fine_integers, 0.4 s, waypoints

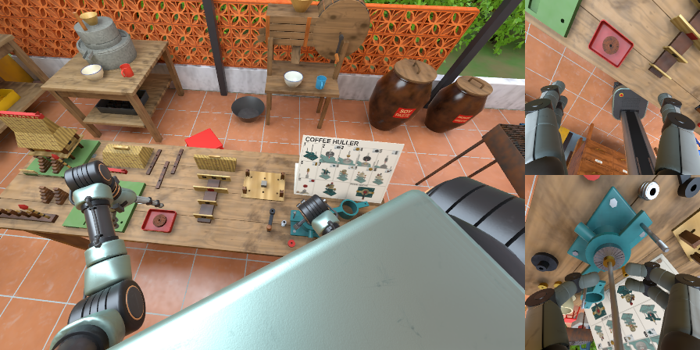R 307 -348 878, 15 -30 -94, 97 24 8, 32, tips 0 -25 129, 12 23 130, -12 24 131. L 545 237 1011, 0 0 -100, 0 -100 0, 126, tips 0 75 145, 12 -74 147, -12 -74 147. Base. Head -26 57. Camera 116 -31 1680, 48 -23 -84, -44 -90 0
30715,-34811,87812,17561,22074,-2016,3175,0,-2531,12943,1151,2333,13013,-1151,2375,13079,54530,23693,101108,-31401,2,37,12610,0,7514,14545,1152,-7408,14653,-1151,-7408,14653,0,0,0,-4516,10017

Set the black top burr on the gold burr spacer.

23852,-33858,89808,18320,23052,-1376,3469,0,-2586,12940,1152,2532,13113,-1151,2575,13079,54504,23768,101108,-31398,2,27,12610,0,7516,14543,1152,-7410,14652,-1152,-7410,14652,-3,-2,-1,-4510,10015
